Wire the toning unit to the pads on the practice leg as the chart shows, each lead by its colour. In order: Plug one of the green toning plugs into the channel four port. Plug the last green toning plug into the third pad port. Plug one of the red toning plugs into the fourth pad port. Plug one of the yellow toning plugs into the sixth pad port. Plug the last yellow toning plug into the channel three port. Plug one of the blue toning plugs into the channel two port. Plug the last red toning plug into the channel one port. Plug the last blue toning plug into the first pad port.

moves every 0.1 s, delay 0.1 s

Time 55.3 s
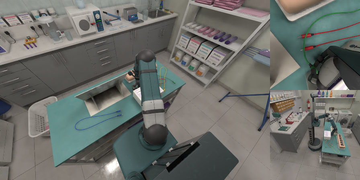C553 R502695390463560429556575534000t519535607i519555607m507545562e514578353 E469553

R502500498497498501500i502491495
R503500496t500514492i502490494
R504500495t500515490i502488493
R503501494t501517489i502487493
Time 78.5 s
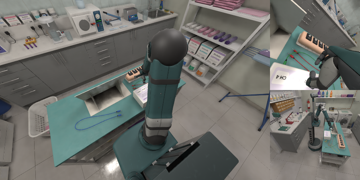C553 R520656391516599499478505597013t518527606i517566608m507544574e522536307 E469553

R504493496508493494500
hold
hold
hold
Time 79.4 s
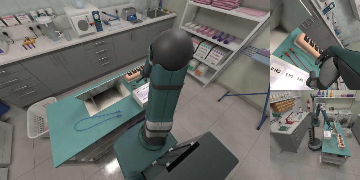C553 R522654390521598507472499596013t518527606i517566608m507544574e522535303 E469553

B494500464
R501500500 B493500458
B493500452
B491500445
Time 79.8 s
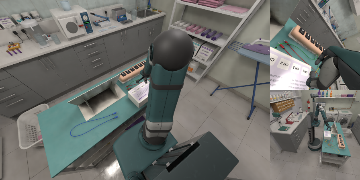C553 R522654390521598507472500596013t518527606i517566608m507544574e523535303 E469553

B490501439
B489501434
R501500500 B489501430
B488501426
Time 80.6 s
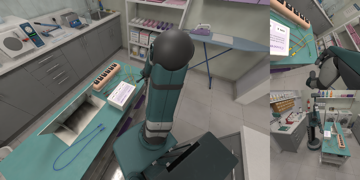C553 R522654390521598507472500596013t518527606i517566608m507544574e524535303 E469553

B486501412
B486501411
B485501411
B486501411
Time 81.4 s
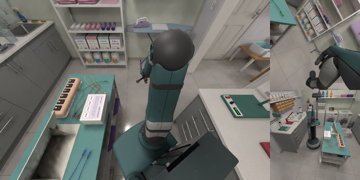C553 R522654390521598507472500596013t518527606i517566608m507544574e524535303 E469553

B488501421
B488501426
B488501431
B489501435
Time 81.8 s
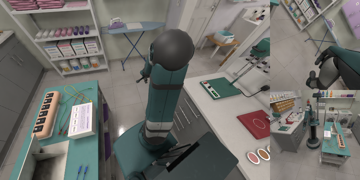C553 R522654390521598507472500596013t518527606i517566608m507544574e522535303 E469553

B491501440
B492501446
B492501452
B493501459
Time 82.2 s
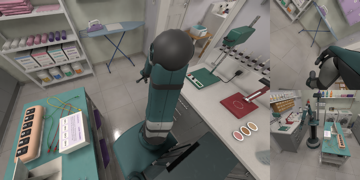C553 R522654390521598507472500596013t518527606i517566608m507544574e523535303 E469553

R500500499 B494501465
R499500500 B496501473
B497501480
B498501487
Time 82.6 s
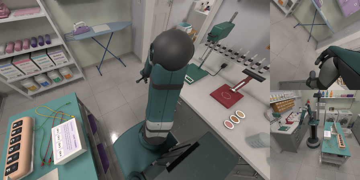C553 R522654390521598507472499596013t518527606i517566608m507544574e522535303 E469553

R499500500
B502501498
B506501500
B511501500
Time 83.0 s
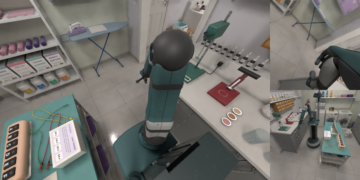C553 R521654390521598507472499596013t518527606i517566608m507544574e522535304 E469553

B516500499
B521500498
B525500497
B530500497
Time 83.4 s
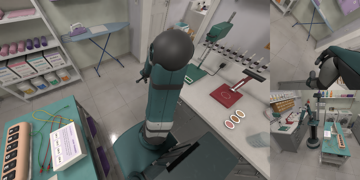C553 R521654390521598507472499596013t518527606i517566608m507544574e522535304 E469553

B535500496
B539500497
B543500497
B547500497
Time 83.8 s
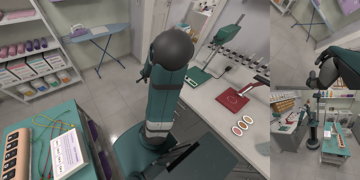C553 R521654390521598507472499596013t518527606i517566608m507544574e522535303 E469553

B551500497
B555500497
B559500497
B562499498
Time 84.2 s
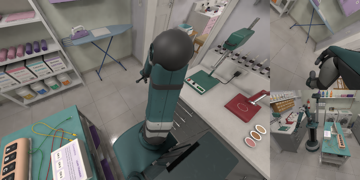C553 R521654390521598507472499596013t518527606i517566608m507544574e521535306 E469553

B565499498
B567499499
B570500500
B572500500
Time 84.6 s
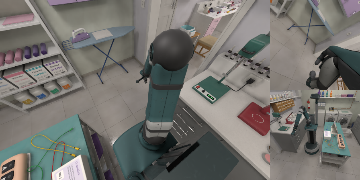C553 R521654390521598507472499596013t518527606i517566608m507544574e522535303 E469553

B574500500
B576499499
B578499499
B579500501
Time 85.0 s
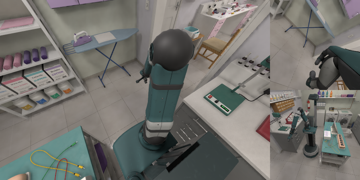C553 R521654390521598507472499596013t518527606i517566608m507544574e522535303 E469553

B579500502
B579500500
B580500499
B580500500
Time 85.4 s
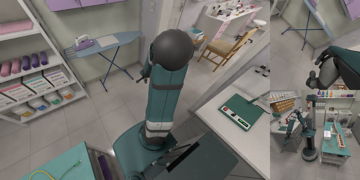C553 R521654390521598507472499596013t518527606i517566608m507544574e522535303 E469553

B579500500
B579500500
R501500500500500500500 B578500500
R500500500 B576500500
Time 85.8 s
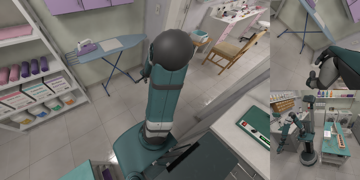C553 R521654390521598507472499596013t518527606i517566608m507544574e520535307 E469553

B574500500
B573500500
B571500500
B568500500
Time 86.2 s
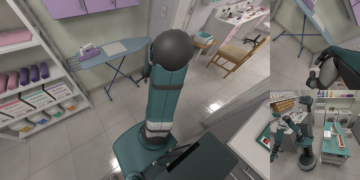C553 R521654390521598507472500596013t518527606i517566608m507544574e523535303 E469553

B565500500
B562500500
B559500500
B556500500
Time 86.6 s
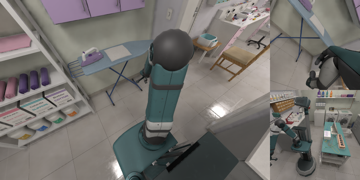C553 R522654390521598507472500596013t518527606i517566608m507544574e521535305 E469553

B553500499
B548500499
B544500500
B540500500
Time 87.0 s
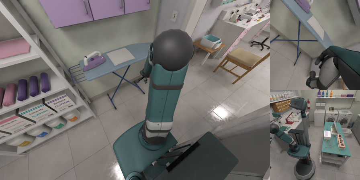C553 R522654390521598507472500596013t518527606i517566608m507544574e522535304 E469553

B536500500
B531500500
B526500500
B522500500
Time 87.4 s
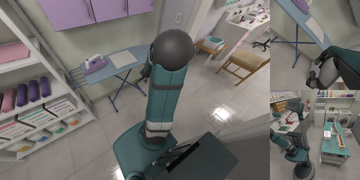C553 R522654390521598507472500596013t518527606i517566608m507544574e522535304 E469553

B517500500
B512500500
B507500500
B503500501
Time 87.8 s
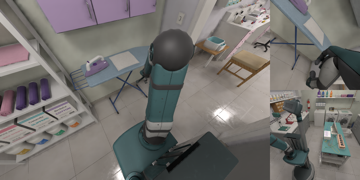C553 R522654390521598507472500596013t518527606i517566608m507544574e523535303 E469553

B501500503
B501500507
B503500512
B504500517
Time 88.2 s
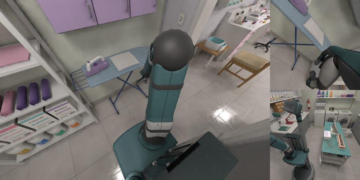C553 R521654390521598507472499596013t518527606i517566608m507544574e522535303 E469553

B506500521
B507500524
B508500528
R499500501 B509500532
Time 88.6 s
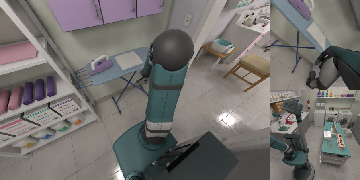C553 R521654390521598507472500596013t518527606i517566608m507544574e522535303 E469553

B510500537
B511500541
B512500545
B513500548
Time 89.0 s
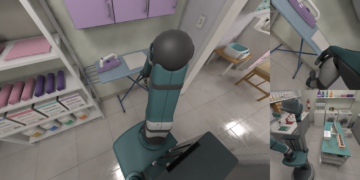C553 R521654390521598507472500596013t518527606i517566608m507544574e522535303 E469553

B515500552
B516501556
R499500500 B517501560
B517501563
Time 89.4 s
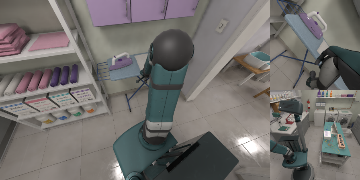C553 R521654390521598507472500596013t518527606i517566608m507544574e522535303 E469553

B518501565
B519501569
B520501572
B521501575
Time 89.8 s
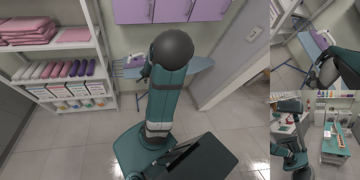C553 R521654390521598507472500596013t518527606i517566608m507544574e521535304 E469553

B521502577
B522502579
B522502581
R499500500 B523502582
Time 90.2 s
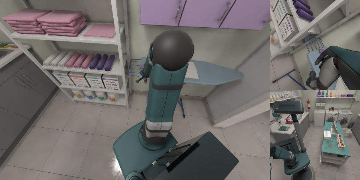C553 R521654390521598507472500596013t518527606i517566608m507544574e521535304 E469553

B524502585
B525502587
B525502588
B525502590
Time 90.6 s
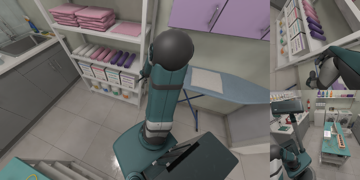C553 R521654390521598507472500596013t518527606i517566608m507544574e522535303 E469553

B525502590
B525502591
B525503592
B525503593
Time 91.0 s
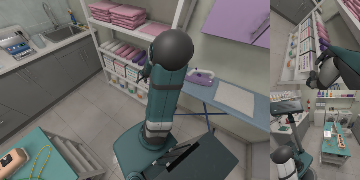C553 R521654390521598507472500596013t518527606i517566608m507544574e520535304 E469553

B526503591
B526503590
B526503591
B525503591
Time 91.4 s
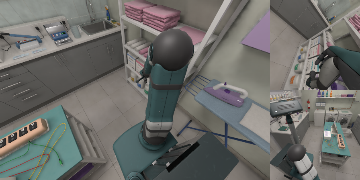C553 R521654390521598507472500596013t518527606i517566608m507544574e522535303 E469553

B525503590
B525503589
B525503588
B525503587
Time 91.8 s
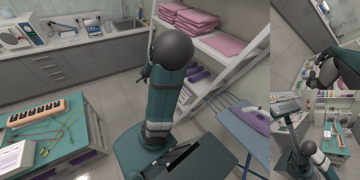C553 R521654390521598507472500596013t518527606i517566608m507544574e520535304 E469553

B524503585
B523503583
B523503582
B522503580
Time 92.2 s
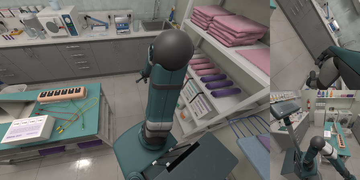C553 R521654390521598507472500596013t518527606i517566608m507544574e520535304 E469553

B522502578
B521502575
B520502573
B519502571
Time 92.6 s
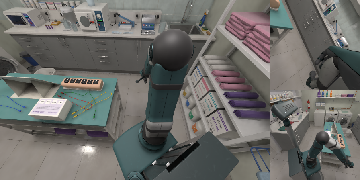C553 R521654390521598507472500596013t518527606i517566608m507544574e521535304 E469553

B519502569
B518502566
R500500500 B517502561
B516502558
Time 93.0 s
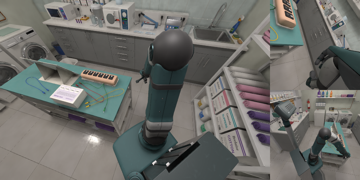C553 R521654390521598507472500596013t518527606i517566608m507544574e522535303 E469553

B515502555
B514502551
B513502547
B512502544
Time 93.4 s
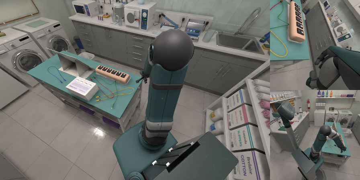C553 R521654390521598507472500596013t518527606i517566608m507544574e521535303 E469553

R500500500 B511502540
B510502536
B508502532
B507502528
